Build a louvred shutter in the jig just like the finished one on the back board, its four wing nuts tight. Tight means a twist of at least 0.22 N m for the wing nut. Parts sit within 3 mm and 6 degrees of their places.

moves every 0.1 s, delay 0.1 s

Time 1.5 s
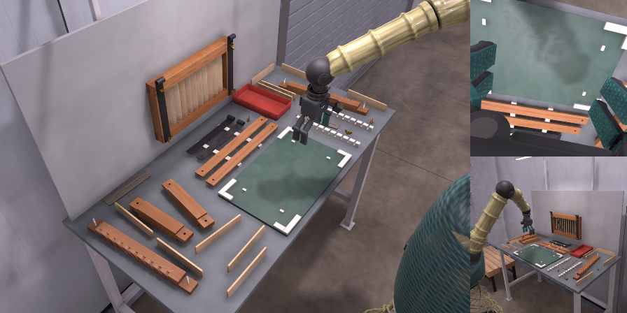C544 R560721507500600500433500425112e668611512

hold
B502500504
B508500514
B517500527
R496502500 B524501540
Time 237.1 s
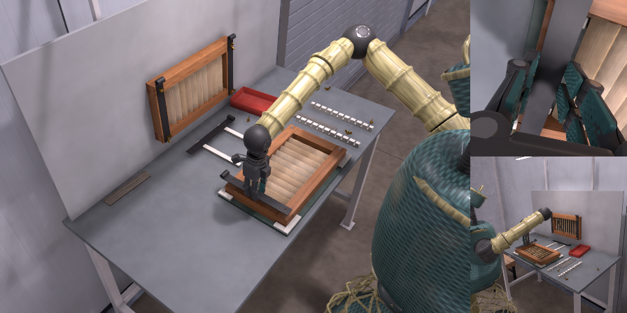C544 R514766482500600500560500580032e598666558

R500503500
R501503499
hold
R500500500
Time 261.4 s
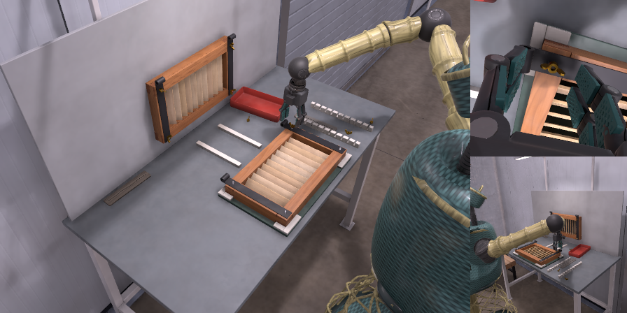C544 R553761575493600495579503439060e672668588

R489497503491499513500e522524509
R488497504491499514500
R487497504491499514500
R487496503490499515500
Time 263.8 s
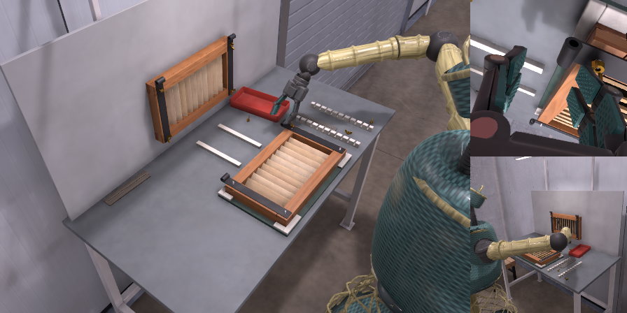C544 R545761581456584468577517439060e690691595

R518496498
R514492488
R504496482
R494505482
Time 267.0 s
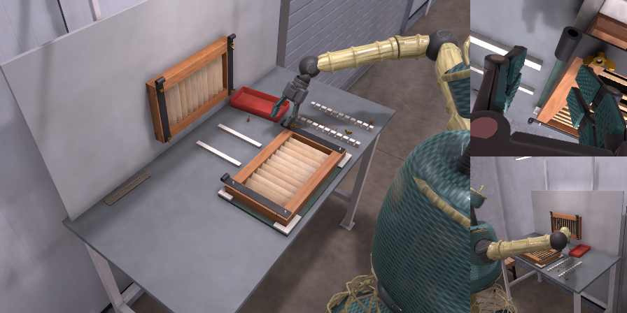C544 R543761579456584468577517439061e687690595

R514499511
R518498505
R517495497
R516494492e515499498
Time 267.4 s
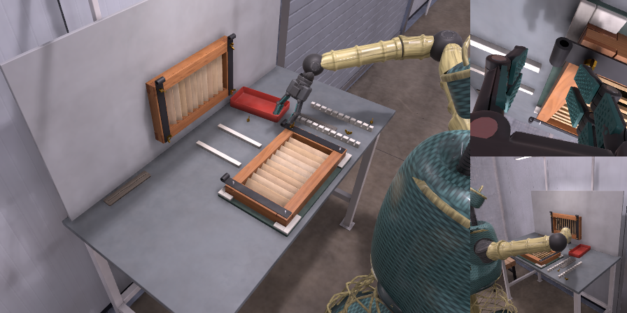C544 R548760579455583468576518438058e693690594

R508499487
R495506485
R484507488
R481503496
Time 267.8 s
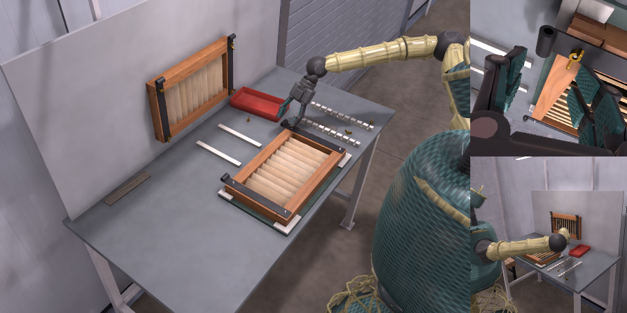C544 R548761574456584469577518439060e692689594

R485500506
R490500514
R498500518
R506500517
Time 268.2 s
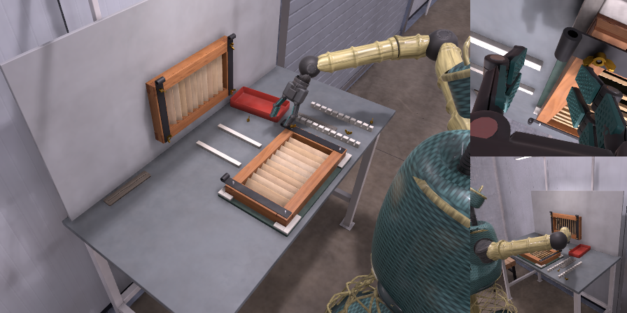C544 R543761579456584468577517439061e687689594

R514499511e516506500
R518497504
R518495497
R513493487
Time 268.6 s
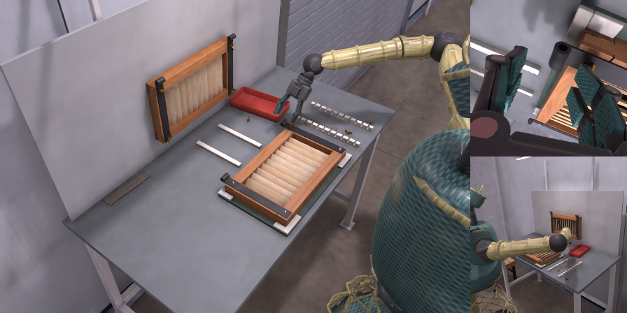C544 R550760580455584468577518439059e694690594

R502499482
R492507483
R485508490
R483503498
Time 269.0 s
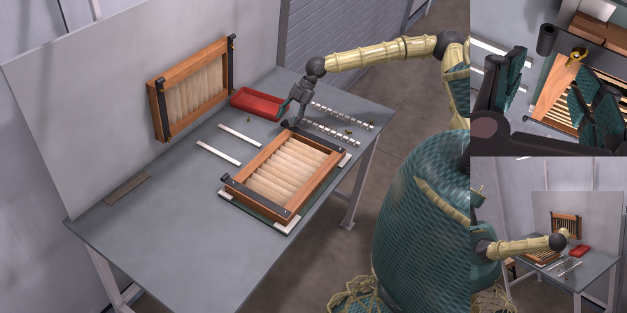C544 R548761574456584469577518439060e691689594

R485500506
R490499513e492507502
R498500517e500506501
R507501517e508504500
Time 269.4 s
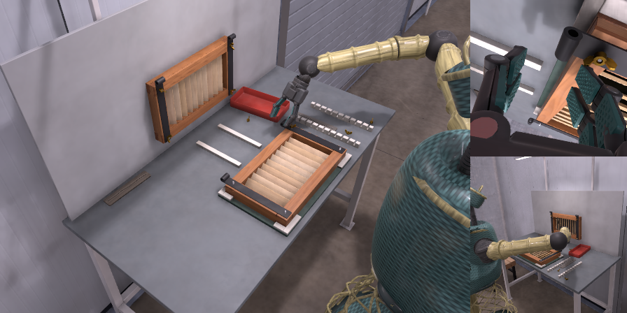C544 R543761579456584468577517439061e687690595

R514499511
R518497505
R517495497
R515494492
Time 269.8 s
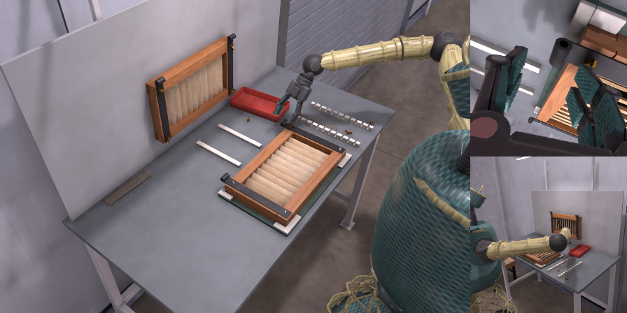C544 R548760579455583468576518438058e693691594

R508499487
R496506484
R485507488
R481503497
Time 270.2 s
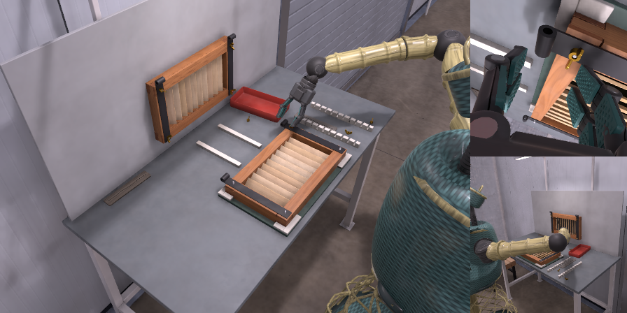C544 R548761574456584469577518439060e692689594

R484500507e485503502
R490500514e491507502
R498500517
R506500516
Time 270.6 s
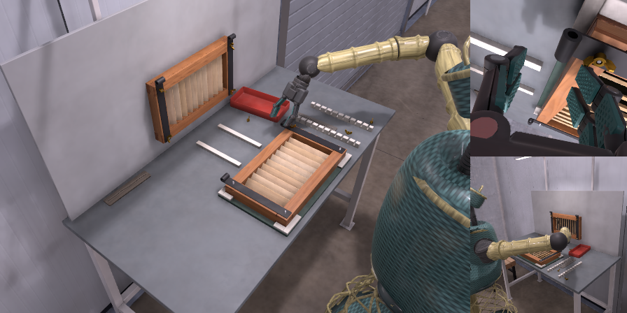C544 R543761579456584468577517439061e687691595

R514499510
R519498504
R518496497
R515494492
